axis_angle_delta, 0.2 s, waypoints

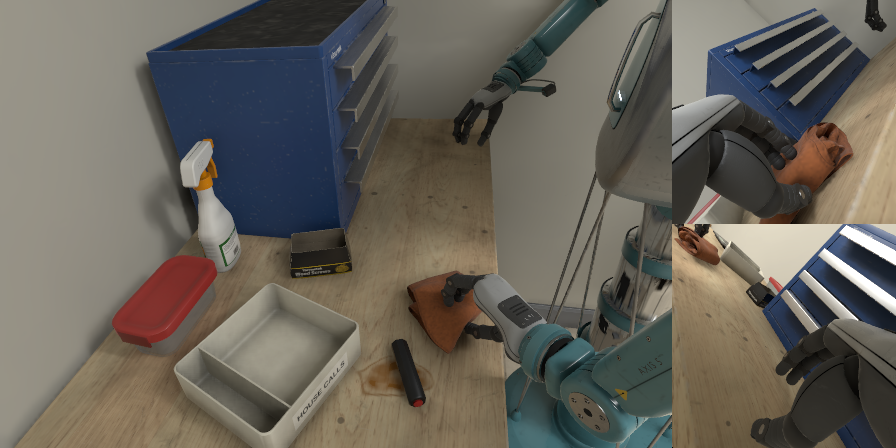R 405 -94 62, 15 36 -92, 36 85 39, 51, tips 15 14 124, 21 79 125, 4 79 125. L 231 397 36, 61 -26 -75, -66 36 -66, 29, tips 15 -23 125, 22 -67 126, 4 -67 126. Base. Camera 95 837 512, 51 -64 -57, -82 -57 -9

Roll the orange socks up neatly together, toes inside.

right position: 0.0 0.1 0.0; rotation: 0.72 0.45 -0.52 0.4; thumb: 0.0 0.0 0.0; index: 0.0 0.0 0.1; middle: 0.0 0.0 0.0
left position: 0.1 0.1 0.9; rotation: 0.51 0.84 -0.16 5.2; gripper: 7.7; thumb: 0.0 2.5 0.0; index: 0.0 -2.8 0.0; middle: 0.0 -2.5 0.0
base: 0.0 0.0 0.0
